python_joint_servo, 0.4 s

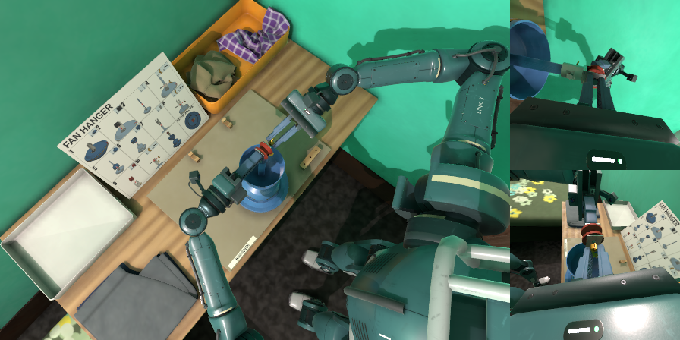R joints 97 99 -105 124 131 -37 -78, 403 -276 369, 49 72 -49, 87 -36 34, 12. L joints 53 -3 -55 63 125 -64 11, 428 -215 371, -38 -92 0, -1 0 100, 9. Torso joints 506. Base. Camera 347 18 1059, 10 -28 -95, -94 -34 0
right.servo_j([1.697, 1.720, -1.824, 2.168, 2.278, -0.643, -1.357])
right.gripper.move(0.012)
left.servo_j([0.932, -0.055, -0.953, 1.101, 2.181, -1.109, 0.188])
left.gripper.move(0.009)
torso.move(0.506)
base.move(0.000, 0.000, 0.000)

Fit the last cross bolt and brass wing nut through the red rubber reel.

right.servo_j([1.688, 1.710, -1.817, 2.181, 2.241, -0.618, -1.313])
right.gripper.move(0.000)
left.gripper.move(0.000)
